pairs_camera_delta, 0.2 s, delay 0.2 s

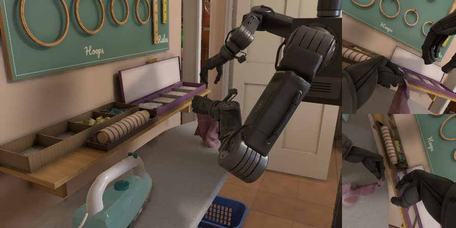R 158 -128 1165, 0 79 61, -100 0 0, 23, tips 13 22 105, 17 57 105, 3 57 105, -10 58 102, -23 59 92. L 114 -50 1158, 2 -5 100, 95 30 -1, 0, tips 12 -37 105, 22 -39 105, 4 -41 106, -11 -38 102, -23 -40 92. Base. Camera 1366, 0 -95 -30

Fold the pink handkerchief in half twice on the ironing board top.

R: position x=+9 y=-11 z=+8 rotation rx=-5.2 ry=-1.4 rz=+1.0 grip=+5 thumb thumb_x=+0 thumb_y=-4 thumb_z=+0 index index_x=+0 index_y=+4 index_z=+1 middle middle_x=+0 middle_y=+3 middle_z=+0 ring ring_x=+0 ring_y=+3 ring_z=+0 little little_x=+0 little_y=+4 little_z=+0 | L: position x=-2 y=-2 z=-1 thumb thumb_x=+3 thumb_y=-24 thumb_z=-10 index index_x=-6 index_y=+10 index_z=-5 middle middle_x=+0 middle_y=+7 middle_z=-4 ring ring_x=+0 ring_y=+0 ring_z=+0 little little_x=+0 little_y=+0 little_z=+0 | base forward=+0 left=+0 turn_left=+0.0
